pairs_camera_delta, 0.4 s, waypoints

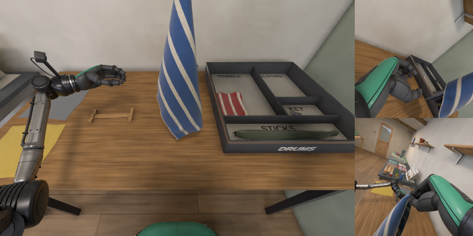R 18 -267 274, -52 65 55, -83 -53 -17, 0, tips 14 42 124, 22 50 126, 3 46 125, -13 47 122, -28 49 110. L -209 -143 512, 98 21 2, -15 76 -64, 37, tips 15 -21 124, 21 -73 125, 4 -73 125, -12 -73 121, -28 -74 109. Base. Head 0 43. Camera 530, 0 -67 -74

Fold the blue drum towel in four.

R: position x=-3 y=+9 z=-8 rotation rx=+0.2 ry=-10.9 rz=-12.1 thumb thumb_x=+3 thumb_y=+21 thumb_z=-9 index index_x=-3 index_y=-13 index_z=-6 middle middle_x=+2 middle_y=-6 middle_z=-3 ring ring_x=+0 ring_y=+0 ring_z=+0 little little_x=+0 little_y=+1 little_z=+0 | L: position x=-1 y=-2 z=-2 rotation rx=-1.8 ry=+4.6 rz=+1.3 thumb thumb_x=+0 thumb_y=+0 thumb_z=+0 index index_x=-1 index_y=-1 index_z=-1 middle middle_x=+1 middle_y=-1 middle_z=-1 ring ring_x=+0 ring_y=+0 ring_z=+0 little little_x=-1 little_y=+1 little_z=+0
